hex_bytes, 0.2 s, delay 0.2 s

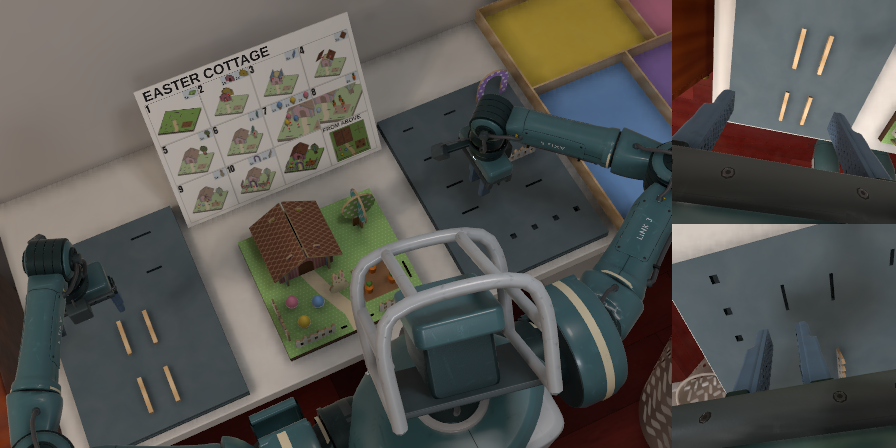R 205 1493 881, 0 100 0, -41 0 91, 24. L -457 1397 588, 0 100 0, 91 0 41, 90. Base. Camera 1614, -4 88 47, 100 4 0

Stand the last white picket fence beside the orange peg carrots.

60290C837800800800C8B8008008008008008002F1800800800
